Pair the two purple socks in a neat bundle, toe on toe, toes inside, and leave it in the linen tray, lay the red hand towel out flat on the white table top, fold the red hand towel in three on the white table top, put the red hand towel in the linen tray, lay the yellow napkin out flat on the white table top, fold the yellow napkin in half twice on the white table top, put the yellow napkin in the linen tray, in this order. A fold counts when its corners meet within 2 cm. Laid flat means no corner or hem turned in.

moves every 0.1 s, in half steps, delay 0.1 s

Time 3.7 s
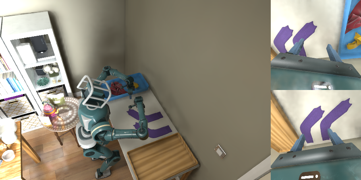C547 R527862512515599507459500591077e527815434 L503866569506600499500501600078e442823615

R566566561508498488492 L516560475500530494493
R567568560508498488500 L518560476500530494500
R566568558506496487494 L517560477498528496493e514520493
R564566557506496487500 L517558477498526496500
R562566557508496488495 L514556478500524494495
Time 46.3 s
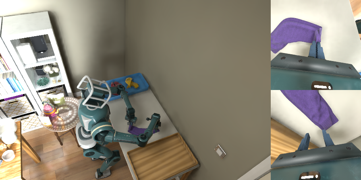C547 R569905496511599498520500598043e528838431 L507905507503600498410504543003e476852577

R536494486503536505500 L533502486505490510500
R527496489502534504500 L532504487504490511500
R523498491502534504500 L530508489504490511500
R519500493502536504500 L530512489504492511500
R515502494502536501500 L529516490505494510500
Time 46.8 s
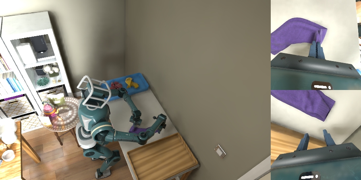C547 R578903493504600498551500586048e528838436 L515906504493600502407493535003e481851566

R514502493502538501503 L526520491505494510500
R514500493502538501500 L523522491502494510500
R512500495502538501496 L522522492502494510500
R511500496502536501500 L518522494502496507500
R510502495502534501500 L515522494502498504500
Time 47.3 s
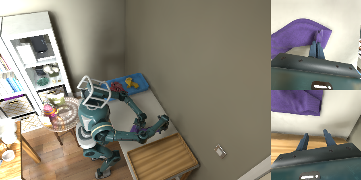C547 R582903491502600499577500564046e528839438 L522911501483598505406483529003e483851555

R508500496502530501500 L512524495502498504500
R507500498502524501500 L511524496502498504500
R506500500503518500500 L508518496502498504500
R504500498501512498500 L506512500
L503506500
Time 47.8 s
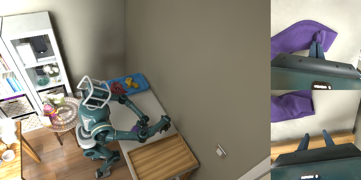C547 R585904490500600500591500542046e528839440 L525917500479598506406478527003e483853547

hold
L500500500
hold
L500500500502500501514
L503500500500500500505
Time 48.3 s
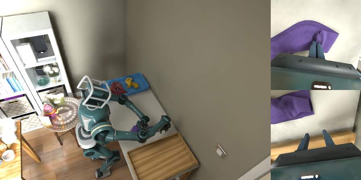C547 R585904490501600500592499540046e528839440 L525918500479598506406478527004e483853546

L504500498498500499514
L507500498498500496500
L508500496498500493522
L511500496498500490500
L514502496496500489529
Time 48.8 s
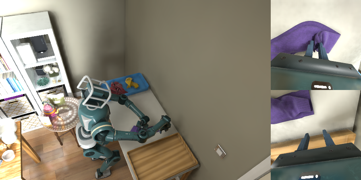C547 R585904490501600500592499540046e528839440 L527918499482598505406481527021e483853547

L517502496496500489500
L515502494498500490500
L516500493498500490500
L519500493496500489500
L525502492496500489500
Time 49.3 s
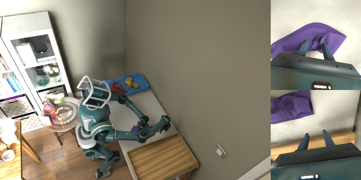C547 R585904490501600500592499540046e528839440 L531918498492600503404491528046e483853548

L525502492496500489500
L519500493496500489500
L514498496498500490500
L506492500498500490500
L502484501498500493500
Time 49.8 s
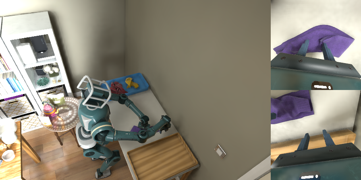C547 R585904490501600500592499540046e528839440 L537918496501600500404501528046e483852548

L500472500498500493500
L501464498
L500462500498500496500
L499464502
L496470507500498500500
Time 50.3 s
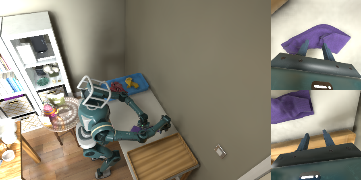C547 R585904490501600500592499540046e528839440 L537910497506600498404507528046e484849553

L492474512
R497500503 L483480523503496500500
R496502507499500502500 L476480535503494500500e494500542
R492504512 L468480544504492501500
R491504516500500503500 L460480553504492501500
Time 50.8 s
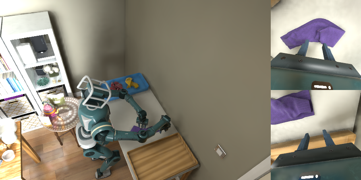C547 R584904491500600500592500540046e528839440 L533903502507600500403507524046e484847560

R489506522500500503500 L456480562506490500500
R487506525499500504500 L452480569507488501500
R485508530497500503500 L447480575507486501500
R485510530497502503500 L443480580507486501500
R483512533499502504500 L439482585509486502500
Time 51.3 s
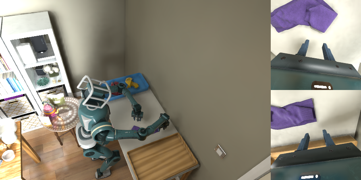C547 R581906497497600499592503540046e527840446 L520898520507600506401506514046e478845578

R483512533499500504500 L439482587509486502500
R483512533499500504500 L439484587509484502500
R483512533497500503500 L437484590509484502500
R485512530497500503500 L437486590507484504500e438478568
R485512527499500504500 L438486592509484505500e435466565
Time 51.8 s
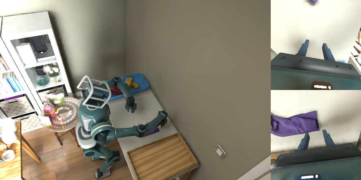C547 R577909506494600497592507540046e526842455 L503893543505599514400505501046e465842598

R488514524499500504500 L438486589509486505500
R490516518 L442488582507486504500
R494516513 L445490577507486504500
R495516509500500500500 L449490572507488504500
R499516504 L453492565506488502500
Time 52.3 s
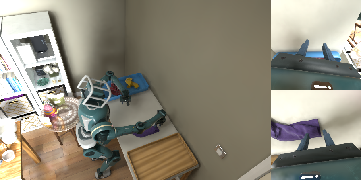C547 R574913511491600496591510539046e523844462 L488890566500598521401502488046e446837613

R500518500 L457492558506490502500
R500524500 L464494548506492502500
R500526500 L472494539504494501500
R500526500 L481496529502494501500
R500522500 L489498517502496501500
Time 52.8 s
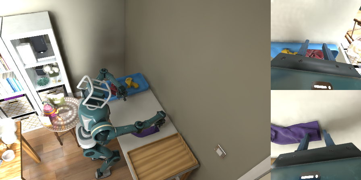C547 R574919511491600496591510539046e521847466 L478888579497597525402502481046e431835620

R500518500 L494500508
R500514500
hold
hold
hold
